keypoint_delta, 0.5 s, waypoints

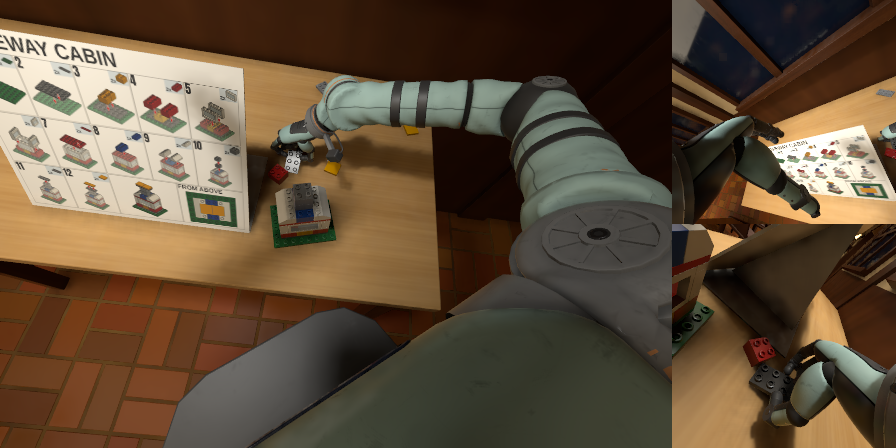R -38 550 408, 0 100 0, -98 0 20, 16, tips 14 18 90, 15 57 91, 5 37 56. L -186 91 247, 0 100 0, 49 0 -87, 81, tips 13 10 103, 18 -89 104, 3 -90 105. Base. Head -30 55. Camera 1269, 10 91 41, 99 -11 0

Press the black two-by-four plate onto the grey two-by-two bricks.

R501503500496500500505500498t500501499i500497499m500500500 L500500500 B500500500 E501500
